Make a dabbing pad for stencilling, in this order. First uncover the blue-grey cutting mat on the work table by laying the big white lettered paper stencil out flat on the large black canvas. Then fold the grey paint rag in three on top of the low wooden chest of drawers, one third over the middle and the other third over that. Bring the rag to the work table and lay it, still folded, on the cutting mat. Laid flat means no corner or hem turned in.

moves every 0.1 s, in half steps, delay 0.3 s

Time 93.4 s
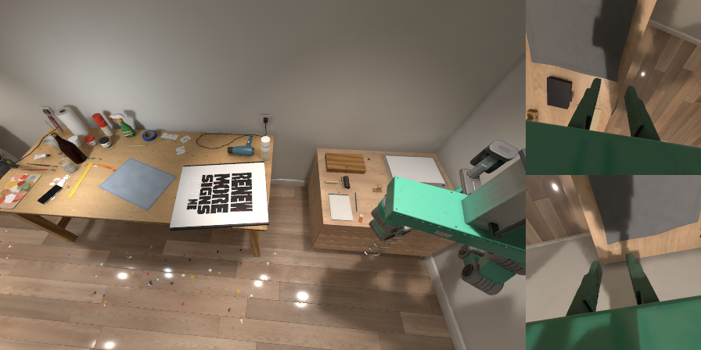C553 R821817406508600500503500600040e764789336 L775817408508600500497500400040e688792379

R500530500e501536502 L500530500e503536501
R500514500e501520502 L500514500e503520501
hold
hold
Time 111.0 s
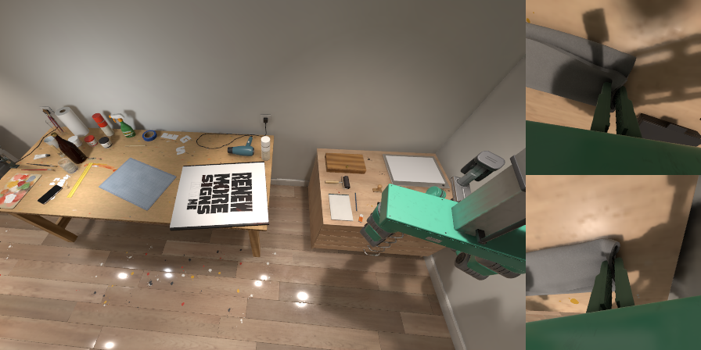C553 R826855427488599501599512503008e777810352 L769854429513599500401513504010e679804384

hold
R496490495 L497490497
R492470497 L501470497
R490448498 L505446498
R493432499 L507432501
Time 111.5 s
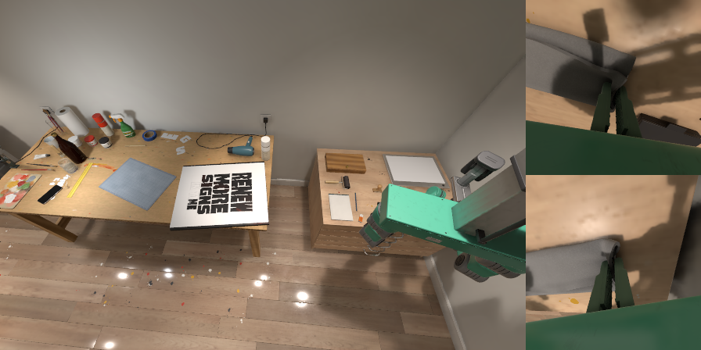C553 R826855427488599501599512503007e777806352 L769854429513599500401513504010e679802384

R496422500 L509422500
R496424502 L507424501
R496450502 L504450498
R498480501 L500480500
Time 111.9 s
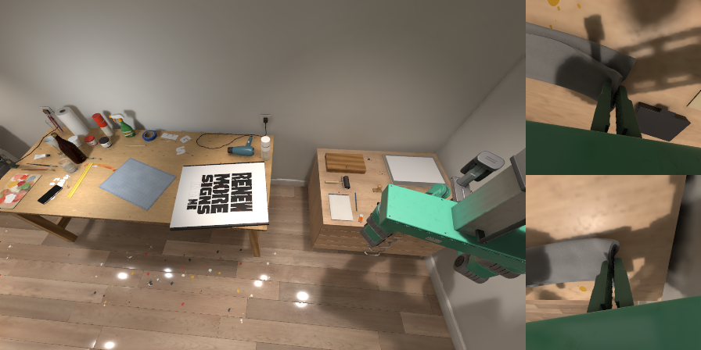C553 R825844426488599501599512503007e776803352 L770844429512599500401512504010e681799384

hold
hold
hold
hold
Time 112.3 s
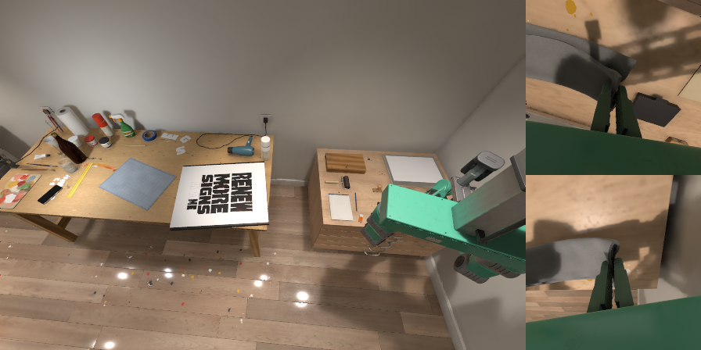C553 R824835426488599501599512503007e777798353 L771835429512599499401512504010e683795385

L500502500
L498504496
hold
hold
hold
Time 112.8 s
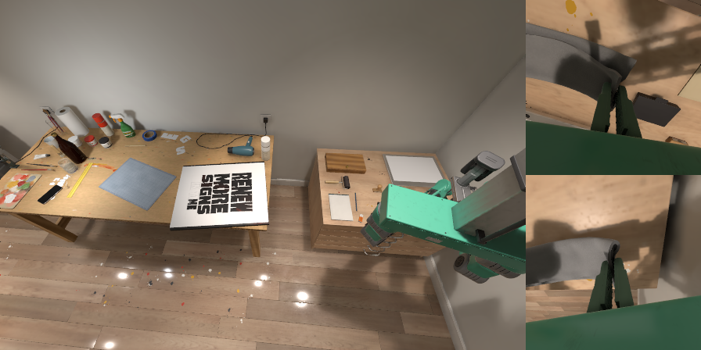C553 R824835426488599501599512503007e777798353 L771835429512599499401512504010e683795385

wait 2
R500496500 L500494500
R500486500e500484500 L500484500e497482499
R500472500e500470500 L500472500e497470499
R500460500e500458500 L500462500e497458499
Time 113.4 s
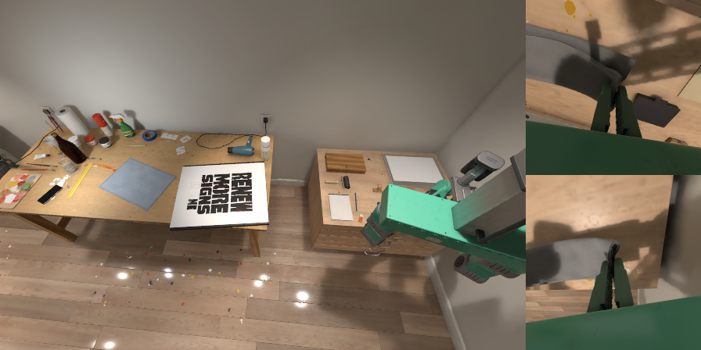C553 R824835426488599501599512503007e777798353 L771836428512599499401512504010e682795385

R500454500e500454500 L500456500e497454499
R500446500e501446502 L500446500e500448500
R500440500e501444502 L500440500e500446500
R500442500e501446502 L500442500e500448500
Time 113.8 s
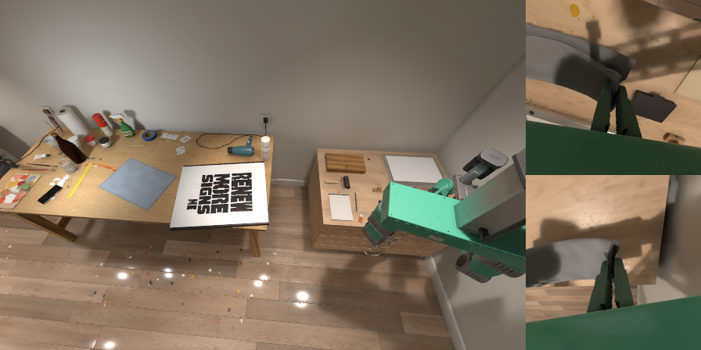C553 R824830426488599501599512503007e777793353 L771831428512599499401512504010e682790385

R500446500e501448502 L500446500e500450500
R500450500e500448500 L500450500e499450498
R500452500e500450500 L500452500e497452499
R500454500e500452500 L500454500e497452499
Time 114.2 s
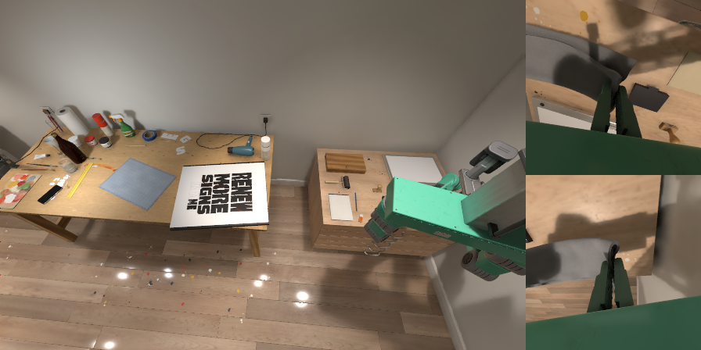C553 R824819426488599501599512503007e777782353 L771819428512599500401512504010e682779385

R500454500e500454500 L500454500e497454499
R500452500e500452500 L500452500e499454498
R500452500e500454500 L500454500e499454498
R500456500e500454500 L500454500e497454499
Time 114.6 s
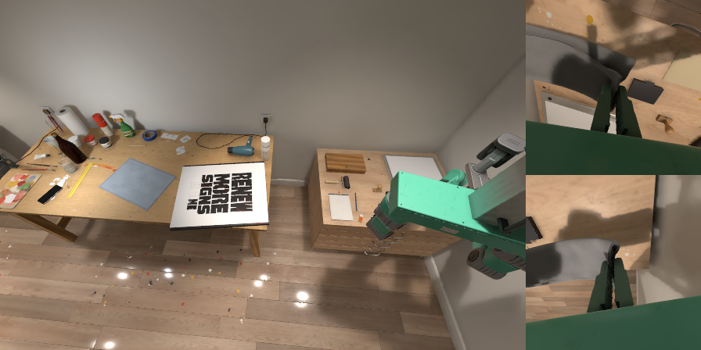C553 R824809426488599501599512503007e777772353 L771809428512599499401512504010e682769385

R500454500e500454500 L500454500e497454499
R500456500e500454500 L500454500e497454499
R500454500e500454500 L500456500e497456499
R500456500e500456500 L500456500e497456499
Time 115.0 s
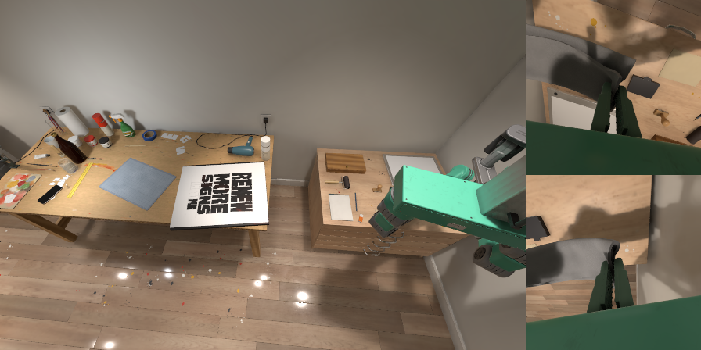C553 R824800426488599501599512503007e777763353 L771800428512599499401512504010e682760385

R500456500e500454500 L500456500e500456500
R500458500e500456500 L500456500e499456498
R500462500e500460500 L500462500e497460499
R500474500e500468500 L500474500e497466499
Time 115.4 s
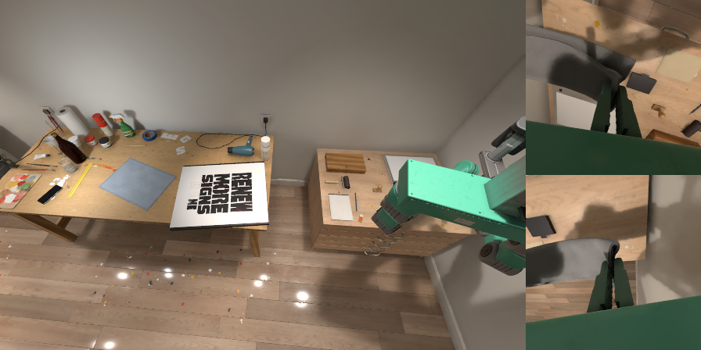C553 R824791426488599501599512503007e777754353 L771791428512599499401512504010e682751385

R500486500e500480500 L500486500e497480499
hold
hold
hold
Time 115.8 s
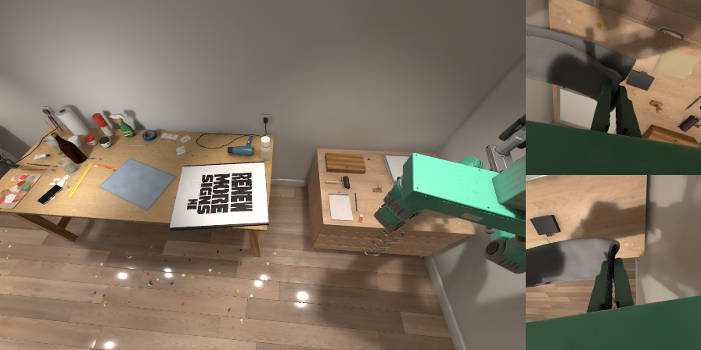C553 R824783426488599501599512503007e777746353 L771783428512599499401512504010e682743385

hold
R500498500
hold
B499503500
B498507500
B496513500
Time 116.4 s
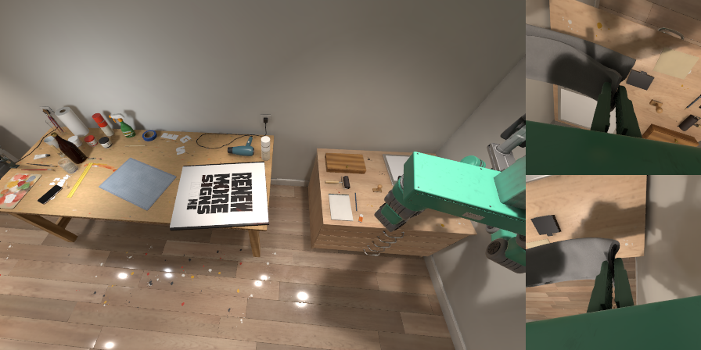C553 R824783426488599501599512503007e777745353 L771783428512599499401512504010e682742385

B494518500
B493523500
B492528500
B490534499
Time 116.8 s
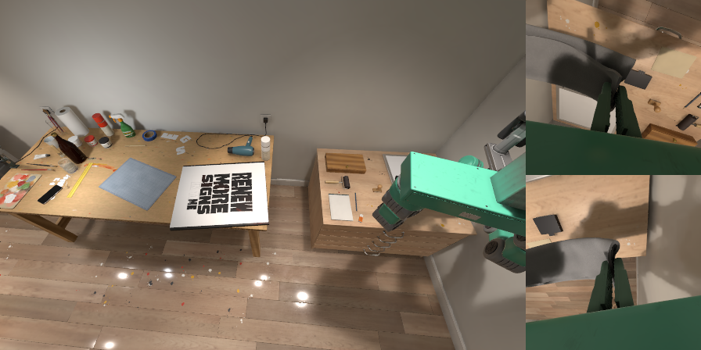C553 R821782427488599501599512503007e774745353 L767783428512599499401512504010e679742385

B488538499
B487543500
B486546500
B485550499
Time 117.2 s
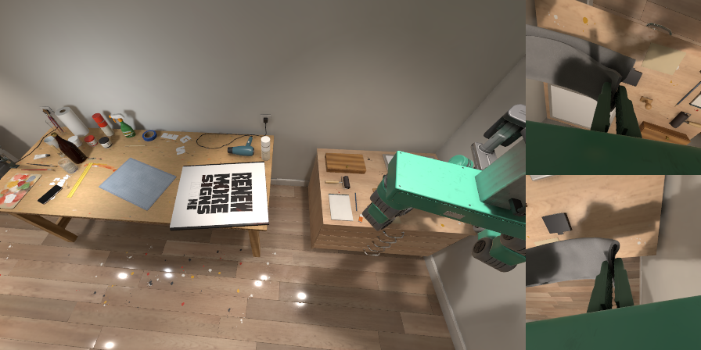C553 R808782428488599501599512502007e762745354 L754782430512599499401512504010e667742386

B484554499
B483557500
B482560500
B481564499
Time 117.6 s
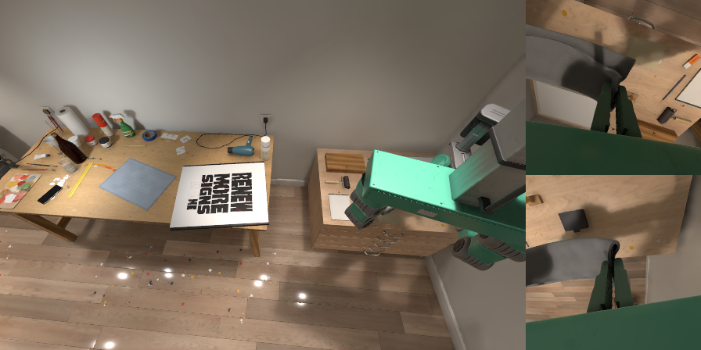C553 R786782429488599501599512502007e741745356 L733783431512599499401512504010e647742388

B480566499
B479568499
B479570499
B478571499
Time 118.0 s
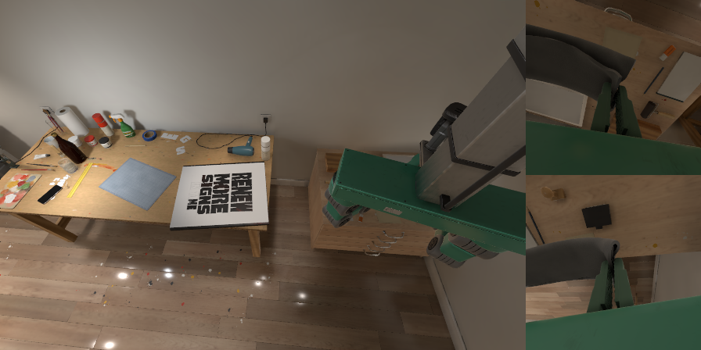C553 R759782431488599501599512502007e715745358 L705783433512599499401512504010e620742390

B478572500
B478573500
B478572499
B477573499
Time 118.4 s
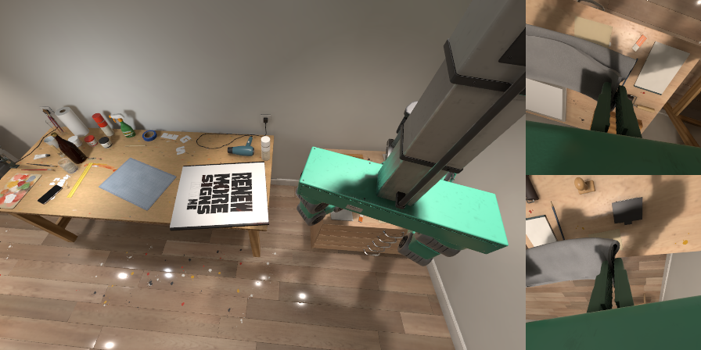C553 R728782434488599501599512502007e684745360 L675782436512599499401512505010e590742393

B477572499
B478570500
B479570499
B480567499
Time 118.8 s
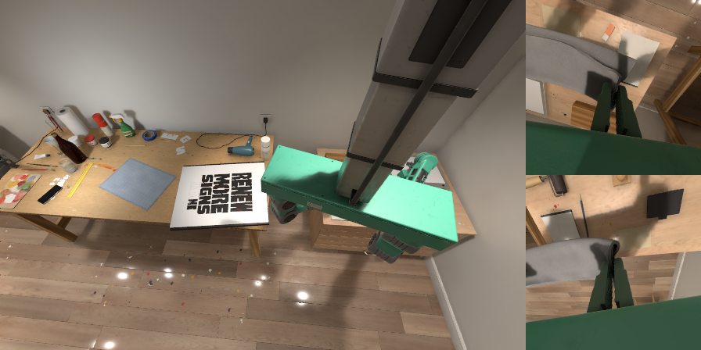C553 R696782436488599501599512502007e652745363 L642783439511599499401512505010e557742396

B480565499
B480563500
B481560500
B482557499
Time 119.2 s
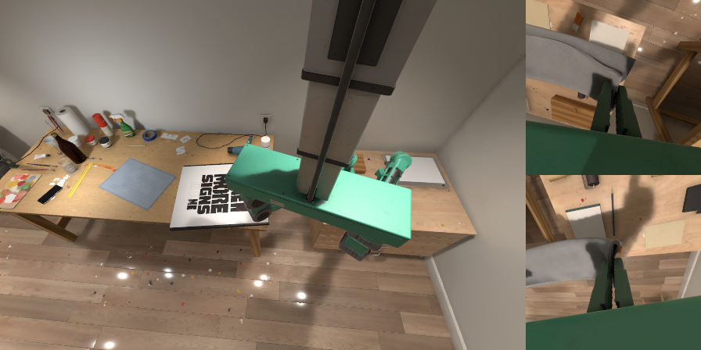C553 R665782439488599501599512502007e621745365 L612783441512599499401512505010e527742399

B483554499
B484550499
B486545500
B487541500
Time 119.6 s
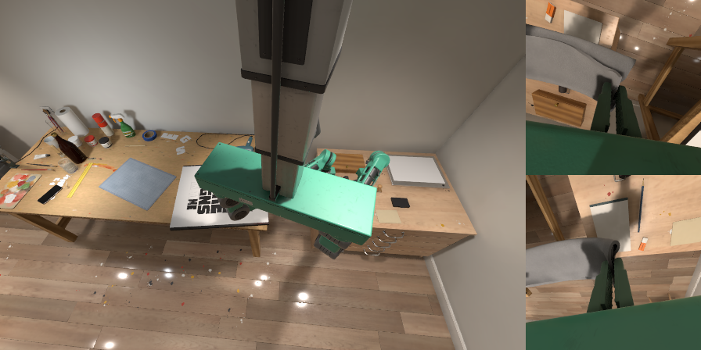C553 R639782441488599501599512501007e594745368 L586783443512599499401512505010e500742401

B488537500
B490532500
B492527500
B493522499
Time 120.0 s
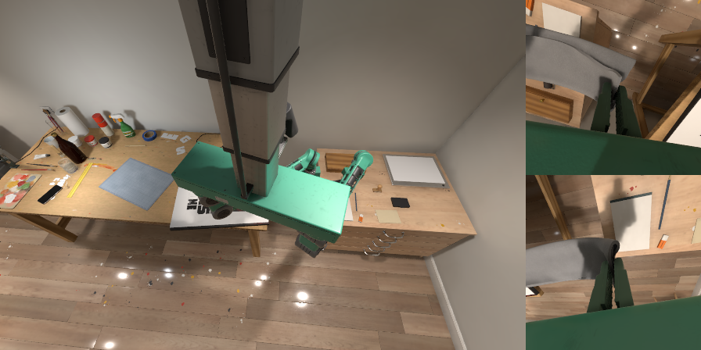C553 R619782442488599501599512501007e573745369 L566783445512599499401512505010e479742403

B494517499
B496512500
B498507500
B499503500
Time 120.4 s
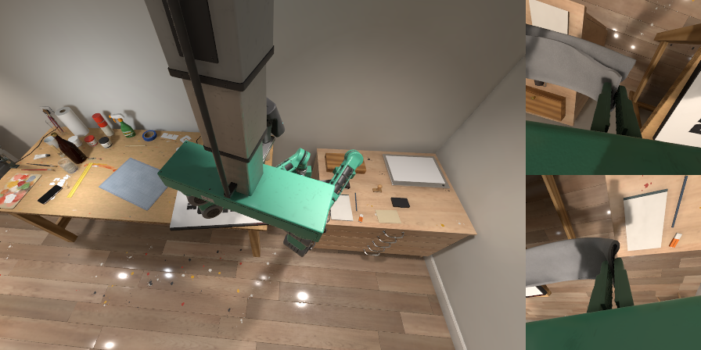C553 R608782443488599501599512501007e560745370 L554782446512599499401512506010e466742404

B499504500
B497509500
B495515500
R494502501 B493521500
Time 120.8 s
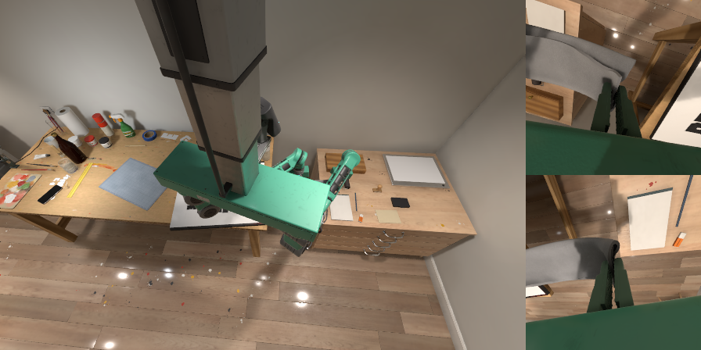C553 R605782443488599501599512501007e557745370 L552782446512599499401512505010e463742404

B492527500
B490531500
B489536500
B487540501
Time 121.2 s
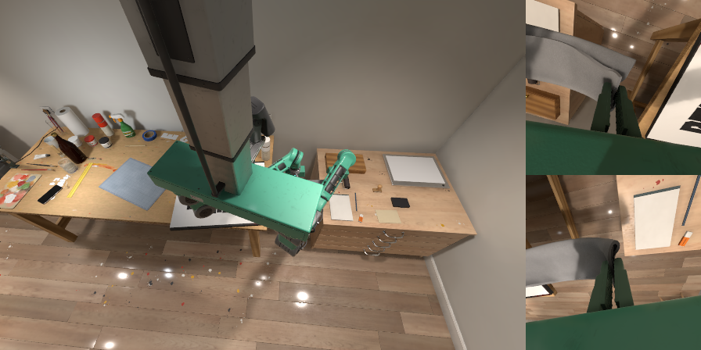C553 R598782444488599501599512501007e551745371 L545783446512599499401512506010e457742404

B486545501
B485549500
B483553500
B482557500
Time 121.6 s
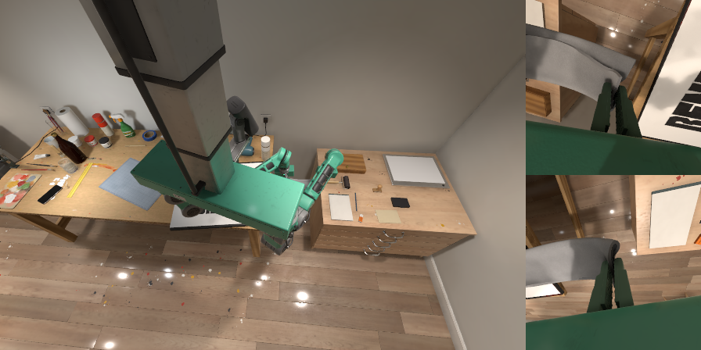C553 R581782445488599501599512501007e535745372 L528782448512599499401512505010e441742406

B481560500
B480563500
B479565500
B479568500
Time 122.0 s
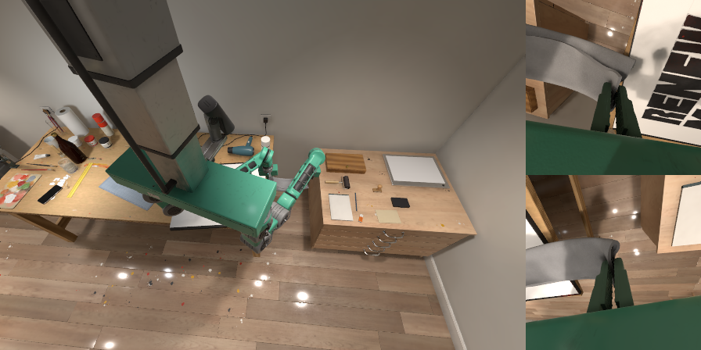C553 R557782447488599501599512501007e512745374 L504783450512599499401512505010e418742408

B478569500
B478571501
B477572501
B477573500
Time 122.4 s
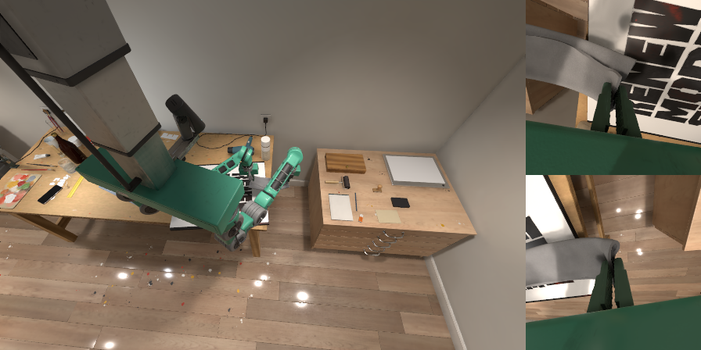C553 R528782450488599501599512501007e483745377 L475783452512599499401512505010e389742410

B477573500
B478572500
B478572500
B478571500
